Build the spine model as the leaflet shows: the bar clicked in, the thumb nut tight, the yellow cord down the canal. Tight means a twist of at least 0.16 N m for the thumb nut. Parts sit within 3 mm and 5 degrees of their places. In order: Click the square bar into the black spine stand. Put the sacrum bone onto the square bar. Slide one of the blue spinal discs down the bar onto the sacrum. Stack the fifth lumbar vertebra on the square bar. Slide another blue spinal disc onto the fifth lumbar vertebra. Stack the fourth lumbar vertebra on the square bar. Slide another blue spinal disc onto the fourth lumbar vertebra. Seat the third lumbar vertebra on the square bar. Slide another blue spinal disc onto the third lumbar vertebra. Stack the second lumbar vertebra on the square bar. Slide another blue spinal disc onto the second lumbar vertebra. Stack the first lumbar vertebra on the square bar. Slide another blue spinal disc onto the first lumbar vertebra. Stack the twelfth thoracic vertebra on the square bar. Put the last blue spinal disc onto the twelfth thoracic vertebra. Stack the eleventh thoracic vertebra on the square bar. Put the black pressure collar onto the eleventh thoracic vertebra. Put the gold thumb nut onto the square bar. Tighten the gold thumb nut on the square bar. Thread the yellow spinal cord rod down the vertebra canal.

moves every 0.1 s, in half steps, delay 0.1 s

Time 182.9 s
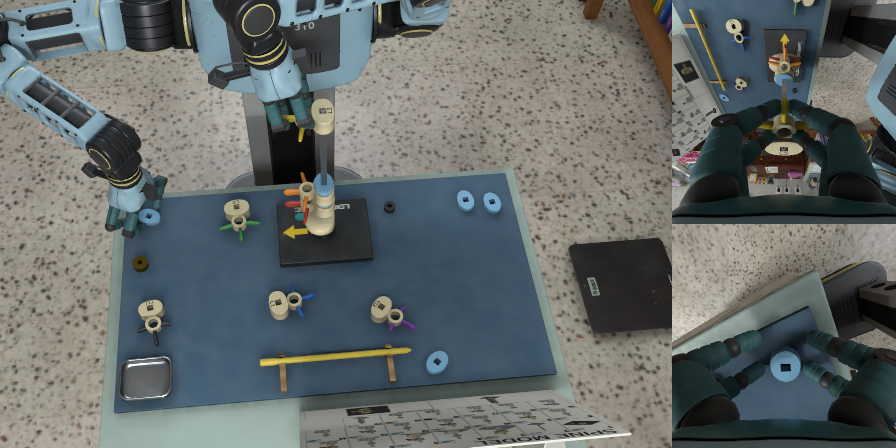C558 R413805438500600500534500594039t519473612i519528612m481528612r481472612e354739485 L490719430524597502489501599001t519509628i519492628m481485630r481516630e539683470

L502548502
Rm500500501 L502566502
L502586502e516510486
L502600502e514512484
L502608502
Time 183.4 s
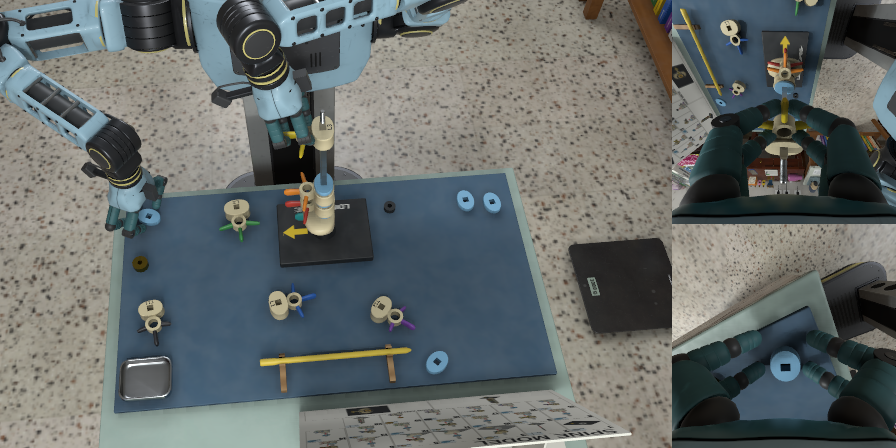C558 R413805438500600500534500594039t519473612i519528612m481527612r481472612e354739485 L490730430524597502489501599001t519509628i519492628m481485630r481516630e542685468

L501608504
R499500504500496500500 L502602502
R497500506500494500500 L502588502
R497502506500494500500 L504568503
R499504504m500501500 L501548504e497508492
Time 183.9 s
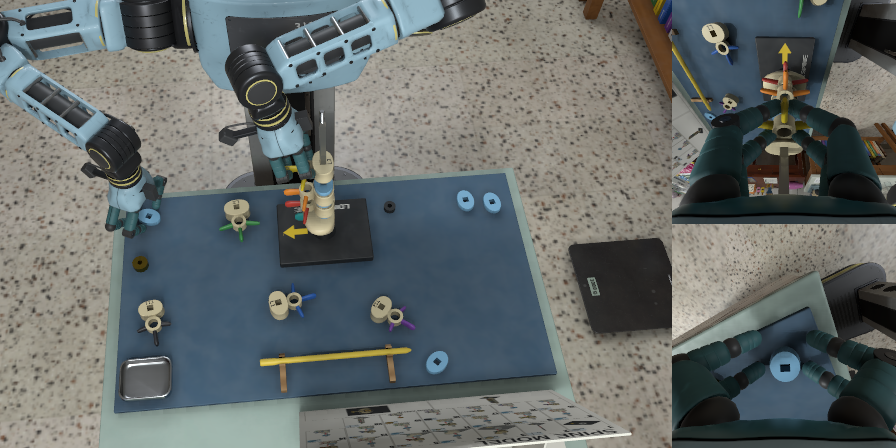C558 R413805439500600500533500594039t519473612i519528612m481527612r481472612e354739486 L490751429525597502489501599002t519509628i519492628m481485630r481516630e544689463

L501526504498500500500e496502497
R500504502m500501500 Le496500501
hold
hold
Rm500502500
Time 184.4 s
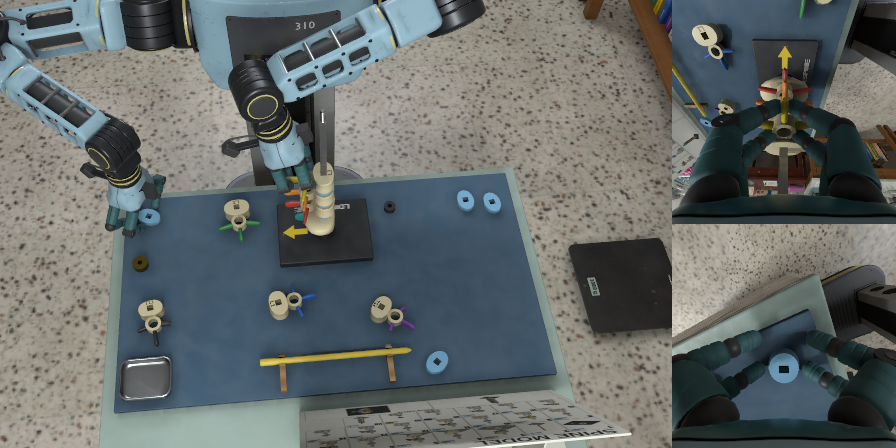C558 R413805439500600500531500595039t519473612i519527612m481527612r481472612e354739486 L490758430525597502489501599002t519509628i519492628m481485630r481516630e544690462

hold
Lt500494498i500513494m500520491r500480491
Lt500506503i500497503m500506500r500494500
Lt500529508i500471508m500483505r500517505
Rt499500500 Lt500543506i500456506m500461504r500538504
Lt500546500i500449500m500461502r500542501
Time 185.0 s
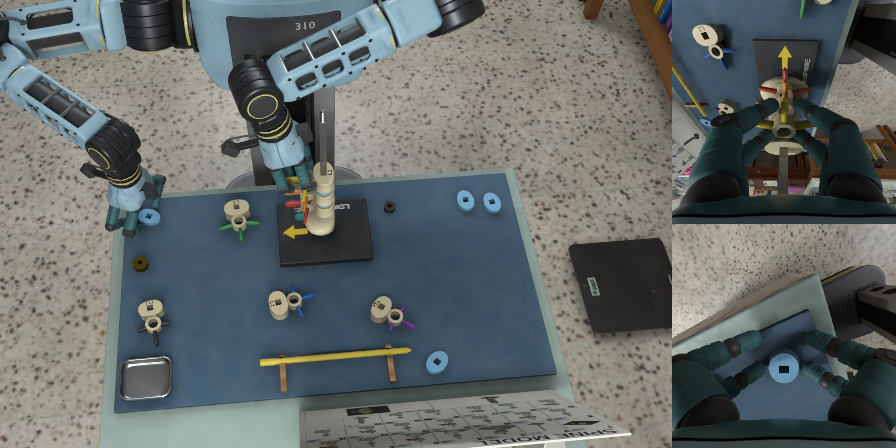C558 R413805439500600500531500595039t519473612i519527612m481527612r481473612e354739486 L490758430525597502489501599028t519525634i519480634m481479633r481522633e543690463

Lt500530496m500466497r500534497
Lt500518495i500478495m500477495r500522495
Rt500499501
Lt500504499m500492498
Rt501510498i500491498m500491498r500509498 L496488499t500489500i500510499m500510499r500490499
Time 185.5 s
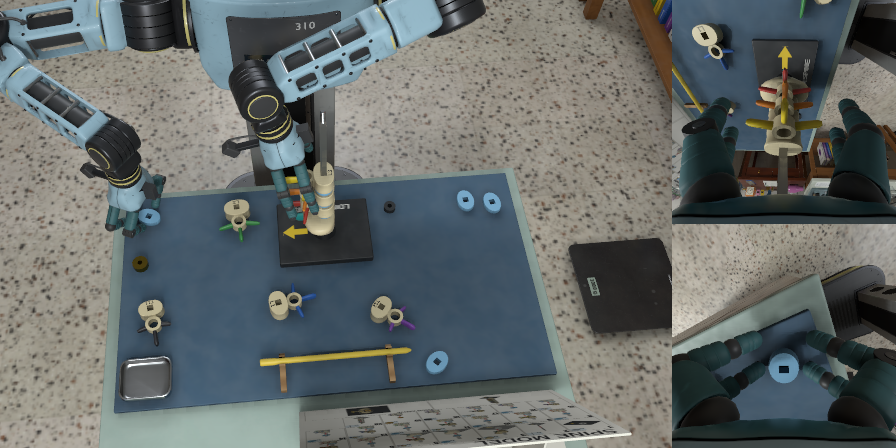C558 R413805439500600500531500595038t518473611i519527612m481527612r481473612e354739486 L490758430525597502489501599112t519566631i519435632m481436631r481564632e544690462

L488466498
Ri500491498m500491498r500509498 L477442489t500489500i500511500r500489500
Rt500504499i500493498m500504500r500496500 L469424472500498502500t500490499i500511499m500510499r500489499
Rt500501499i500498498m500496497r500504497 L490438442499492504500t500489499i500511499m500511497r500489498
R502502502t500501498i500498497m500494496r500506496 L532472409499482506500t500489495i500511495m500512493r500488494e492520481
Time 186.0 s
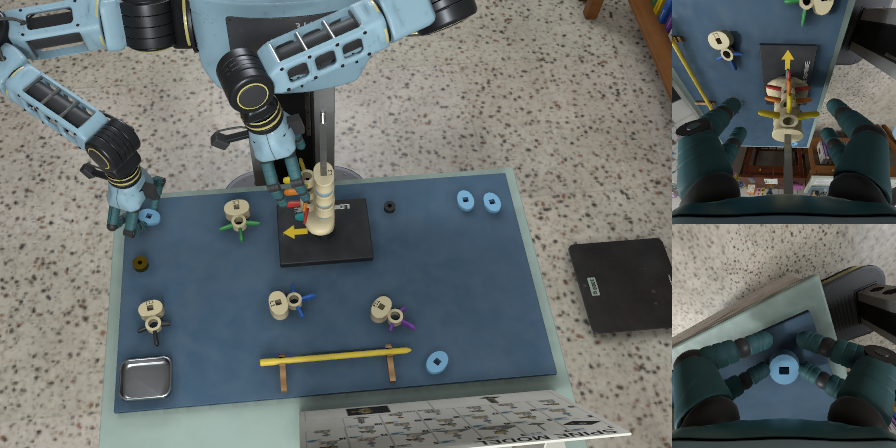C558 R413805439500600500531500595020t519483609i519519610m481522611r481478611e354740486 L487750428524597501488501599089t519552631i519447631m481448631r481552631e541689463

Ri500499498 L576506385499474508500t500487487i500513488m500515487r500486487e520530472
Rt500502499i500498499m500493498r500507498 L605528375497468510500t500485484i500516485m500515486r500485485e534538468
Rt500501500m500494498r500506498 L616540374496466512500t500495499i500506500m500505500r500495500e539546465
Ri500499500 L619546379494464511500t500500499i500503495m500503495r500497495
R500496502 L622554385494464511500t500496495i500504494m500504494r500496494
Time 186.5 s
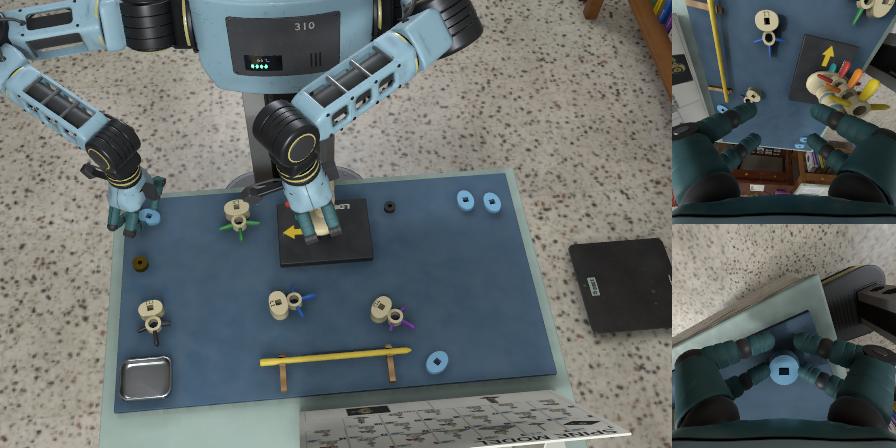C558 R413805439500600500531500595015t519485608i519516607m481522609r481478610e354739486 L501750404517598506469500595051t519534621i519466622m481467621r481534621e543695458

R500492502 L625562392493462509500t500497494i500502494m500502494r500498494
R502484502 L629574406493462509500t500496494i500504494m500504495r500496494
R502474502 L631586423491462509500t500501500i500502499m500502499r500498499
R504460503 L631598439490464511500t500498499i500505498m500505497r500495498
R506444503 L630610451489464511500t500499499i500501499m500501499r500499499
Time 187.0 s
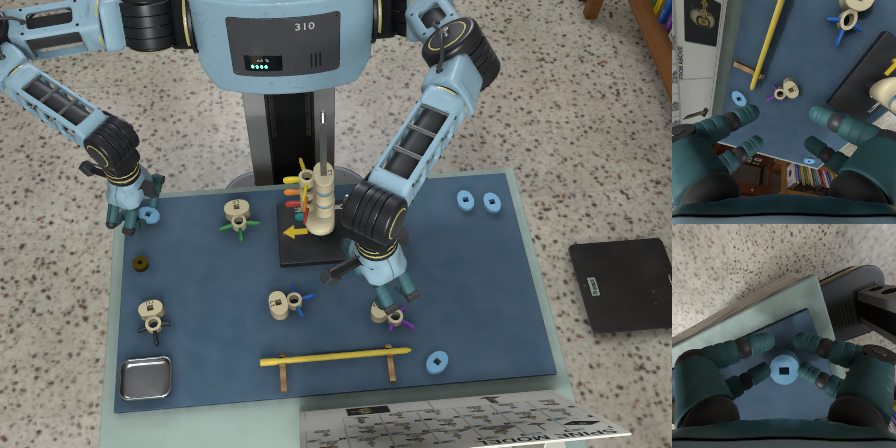C558 R413803439500600500531500595015t519485608i519516607m481522610r481478610e354740487 L525764383508600506445499584044t518531615i519470615m481471614r481529614e551707451

R518424500500496500500 L621620456490464511500t500497499i500503499m500504499r500496499
R535402497500490500500 L612626458491466509500t500501500i500498500m500499500r500502500
R557386493500480500500 L594620462491472507500t500500499i500500499r500501500
R574380492502468502500 L571602467494482503500m500498500
R588380492502460500500 L547572478
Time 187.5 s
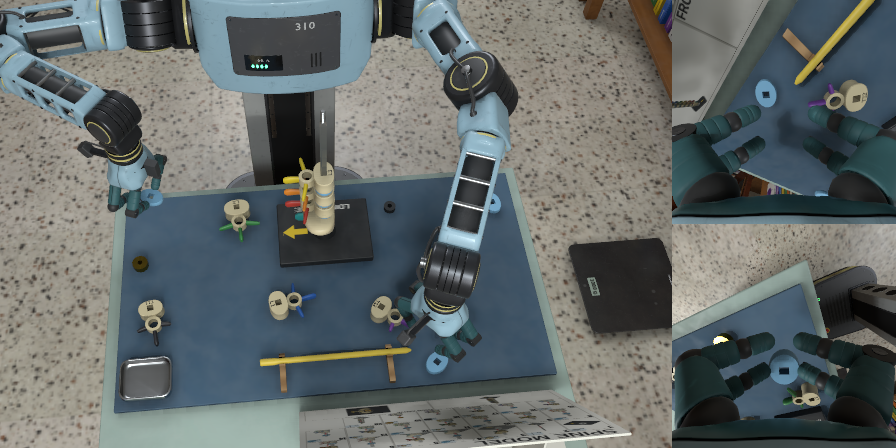C558 R419785438500600499525501597015t519485608i519516607m481521610r481479610e355735483 L547788373500600502428499569042t519529614i519471614m481472613r481528613e560722448

R592380488502454500500 L526542489496496499500i500500499
R596378489500452498500 L510518497
R596378489500450498500
R598378489500450498500
R598380489500450498500
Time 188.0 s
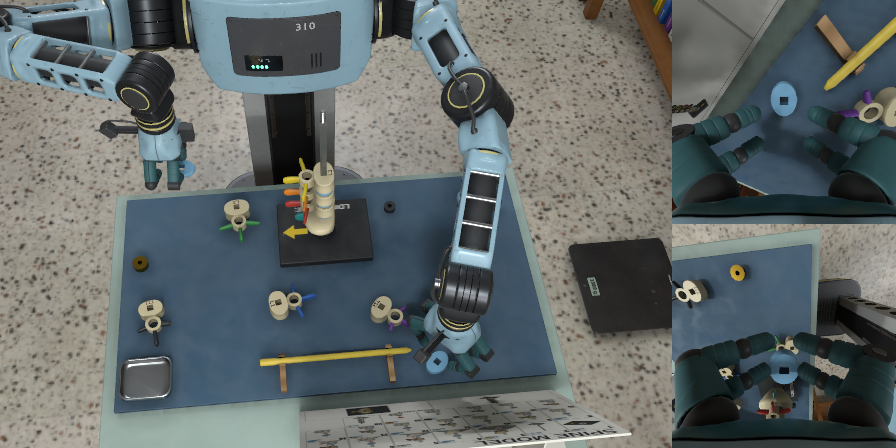C558 R435763435499600499497501600015t519485608i519516607m481521610r481479610e365717465 L551795371500600500426500567041t519529613i519472613m481472613r481528613e560728447

R598380489500450498500
R600380489500450498500
R600380489500450500500
R600380489500450500500
R600380489500450498500
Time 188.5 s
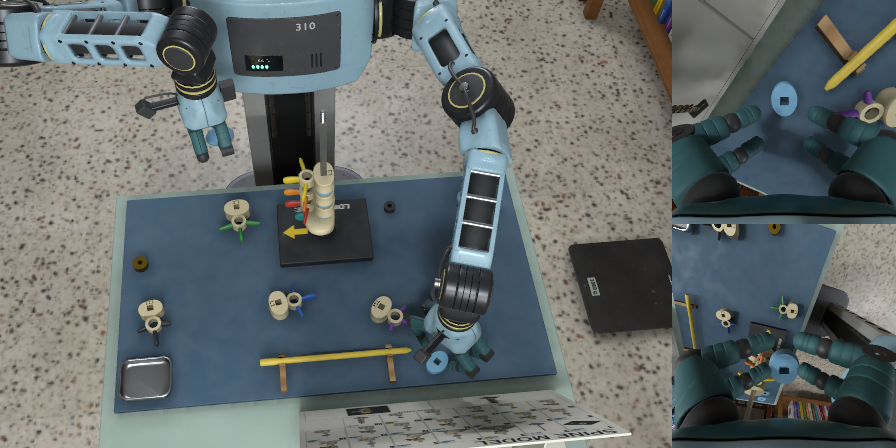C558 R456736432499600500460500592015t519485608i519516607m481521610r481479610e384702454 L552795371500600500426500567041t519529613i519471613m481472613r481528613e560728447

R602380491500450498500e620434496
R604388490500452498500e627426517
R610400490498452498500e636432526
R618426491498458498500e640450527
R622460490498466498500e639474516
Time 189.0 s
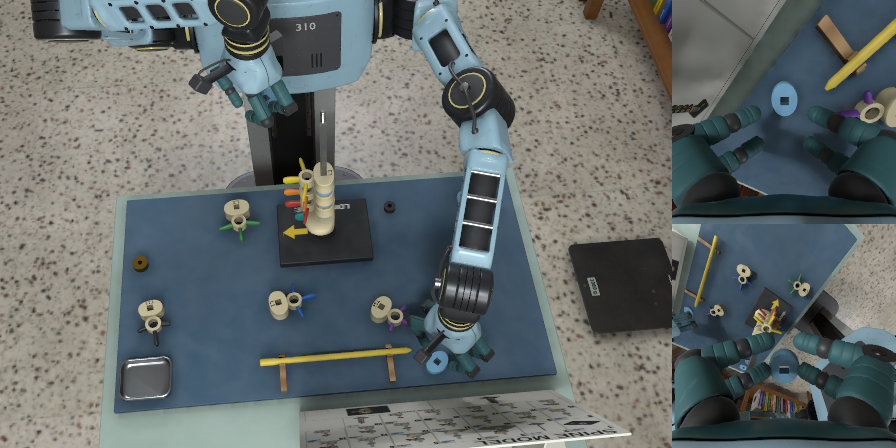C558 R475715429499600501434499575015t519485608i519516607m481521610r481479610e409689453 L552795371500600500426500567041t519529613i519471613m481472613r481528613e560728447

R610496490498476500500
R586524493
R555532497
R526524499
hold
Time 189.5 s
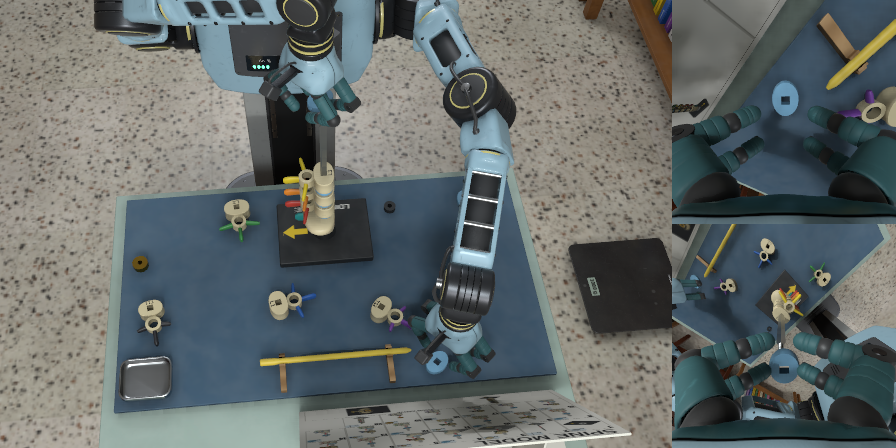C558 R496714427499600501422499563015t519485608i519516607m481521610r481479610e430686455 L552795371500600500426500567041t519529613i519471613m481472613r481528613e560728447

R502504502498500498500
hold
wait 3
R496500501 L497498504
R494500503 L496498503
hold
